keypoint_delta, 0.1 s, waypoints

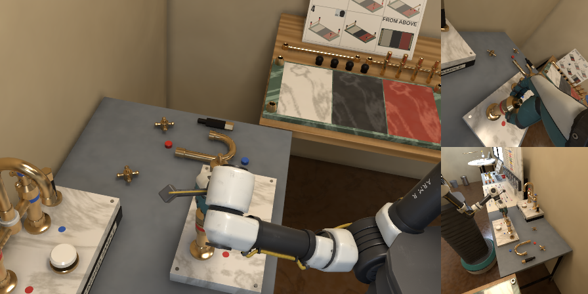R 33 777 620, -1 100 0, -15 0 99, 34, tips 15 21 124, 23 70 125, 5 70 125, -10 43 56, -22 42 51. Base. Camera 938, 6 69 73, 100 -8 0

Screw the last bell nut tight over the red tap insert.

R499499500498501514506501485t502517496i499492498m501492498r500500499l500500500 B500499500
